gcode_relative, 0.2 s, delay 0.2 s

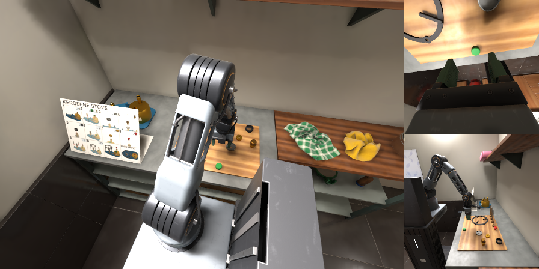R -6 -390 161, 0 0 -100, -100 -7 0, 62. Base. Head -75 52. Camera -41 94 835, 16 -59 -79, -97 -26 0

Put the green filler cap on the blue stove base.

G91 G1 X-2.0 Y15.7 Z-17.1 A-0.1 B0.0 C0.9 S62.1
